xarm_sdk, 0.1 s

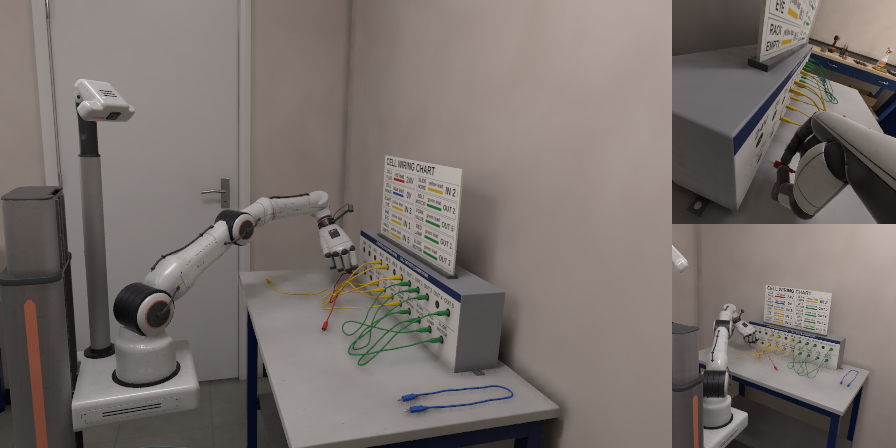R 761 249 49, 33 -3 -94, -11 -99 0, 0, tips 25 53 154, 26 78 156, 9 65 88, -15 61 79, -32 60 72. Base. Camera 66 -1282 573, 37 91 -20, 93 -37 4
arm.set_servo_cartesian([761.2, 248.7, 49.0, -179.8, -19.1, -6.3])
arm.set_gripper_position(0)
arm.move_thumb(25.2, 53.1, 154.2)
arm.move_index(26.2, 78.4, 156.4)
arm.move_middle(9.2, 64.6, 88.5)
arm.move_ring(-14.8, 61.4, 79.3)
arm.move_little(-31.5, 60.0, 72.0)
base.move(0.0, 0.0, 0.0)

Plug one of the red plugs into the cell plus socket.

arm.set_servo_cartesian([763.3, 248.9, 47.5, -179.9, -16.2, -6.2])
arm.move_thumb(28.2, 67.1, 147.2)
arm.move_index(29.2, 65.4, 149.4)
arm.move_middle(9.2, 64.6, 88.6)
arm.move_ring(-14.8, 61.4, 78.5)
arm.move_little(-30.5, 59.1, 71.8)
base.move(0.2, 0.0, 0.0)
